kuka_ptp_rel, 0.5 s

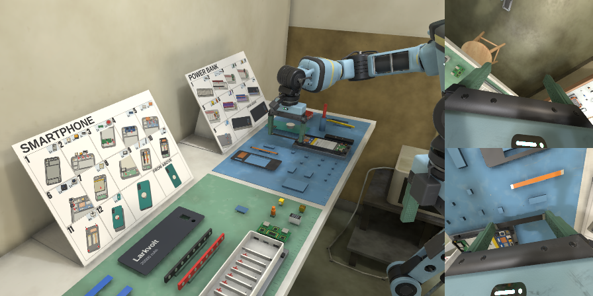R joints 80 49 -65 96 -110 92 -27, 508 -302 876, 1 0 -100, 93 -36 1, 104. L joints 124 93 -90 138 -80 99 -119, 290 389 1041, 0 0 -100, -25 97 0, 110. Torso joints 454. Base. Camera 529 855 1418, 16 -87 -46, -98 -17 0

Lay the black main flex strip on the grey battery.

R: PTP_REL {A1 -6.16, A2 11.21, A3 0.89, A4 18.79, A5 0.62, A6 -1.87, A7 8.23}
R: GRIP(101.3)
